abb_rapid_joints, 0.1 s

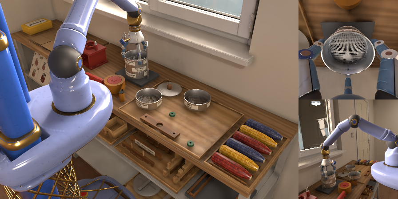R joints -31 53 -17 79 17 51 -51, 582 194 861, 0 0 -100, 50 87 0, 118, tips 0 -67 148, 58 33 148, -58 33 148. Torso joints 556. Base. Camera -382 -800 1591, 59 55 -59, 68 -74 -2
MoveAbsJ [-30.8,53.2,-16.8,78.6,17.3,51.0,-50.7], vmax, fine, tool0;
g_MoveTo 117.5;
Set_thumb [0.0,-67.4,147.8];
Set_index [57.5,32.9,148.0];
Set_middle [-57.9,33.0,148.2];
Set_torso [555.8];
Set_base [0.0,0.0,0.0];

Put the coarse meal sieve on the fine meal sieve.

MoveAbsJ [-30.8,53.1,-16.8,78.7,17.3,50.8,-50.7], vmax, fine, tool0;
g_MoveTo 103.4;
Set_thumb [0.0,-60.9,148.3];
Set_index [50.0,28.3,149.0];
Set_middle [-50.4,28.0,149.2];
